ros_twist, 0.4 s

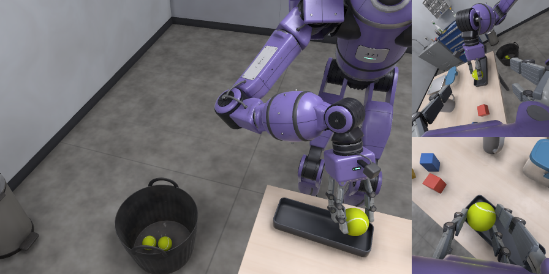R 610 19 816, 38 29 -88, 46 -88 -10, 60. L 496 177 977, 29 -82 -49, -93 -12 -35, 128. Camera 1206 -91 1563, -68 -29 -67, -35 93 -5

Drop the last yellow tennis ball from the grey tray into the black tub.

right_twist: {linear: {x: -0.042, y: -0.087, z: 0.106}, angular: {x: 0.00, y: 0.00, z: 0.00}}
right_gripper: {position: 0.051}
left_twist: {linear: {x: 0.000, y: 0.000, z: 0.000}, angular: {x: 0.00, y: 0.00, z: 0.00}}
left_gripper: {position: 0.128}
